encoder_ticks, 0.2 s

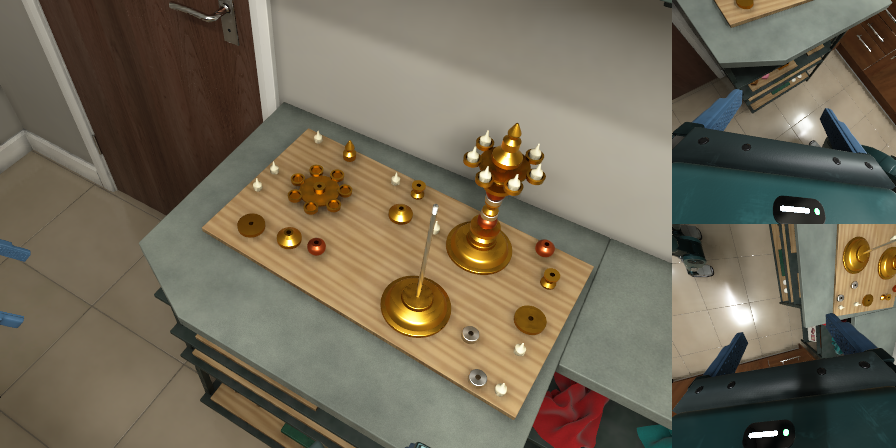R joints 3 99 15 98 -71 88 -84, 410 -464 315, 28 19 -94, 95 7 30, 110. L joints 26 56 -27 130 -117 67 7, 437 167 171, 49 -50 -71, -71 -70 0, 110. Torso joints 415. Base. Camera 265 -493 927, 54 33 -78, 52 -85 0
2083,3169,2218,3159,1244,3053,1089,110,2346,2686,1742,3532,722,2812,2122,110,415,0,0,2048

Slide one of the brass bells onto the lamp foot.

2130,3058,2147,3194,1168,3001,1267,110,2349,2686,1743,3532,724,2815,2123,110,413,0,0,2048
